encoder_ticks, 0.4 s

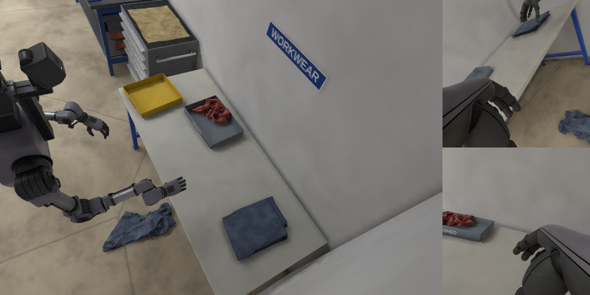R joints 7 -1 94 26 -44 0, 580 -180 984, 31 44 -84, 95 -7 31, 83, tips 15 -2 124, 25 96 126, 5 96 125, -15 96 122, -38 95 107. L joints -41 33 134 31 -48 -10, 276 290 981, 5 -3 -100, -87 50 -6, 63, tips 15 -8 124, 24 -86 125, 5 -86 125, -14 -86 121, -36 -86 109. Torso joints 628. Base. Camera 302 -852 2415, 37 45 -81, 89 -44 16
2122,2035,3115,2340,1545,2045,83,15,-2,124,25,96,126,5,96,125,-15,96,122,-38,95,107,1577,2424,3578,2399,1499,1934,63,15,-8,124,24,-86,125,5,-86,125,-14,-86,121,-36,-86,109,628,0,0,2048

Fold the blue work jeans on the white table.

2125,2034,3112,2341,1546,2044,83,15,-2,125,25,96,126,5,96,125,-15,96,122,-38,94,107,1580,2428,3577,2399,1498,1936,63,15,-8,124,24,-86,125,5,-86,125,-14,-85,121,-36,-86,109,628,-42,-26,2076
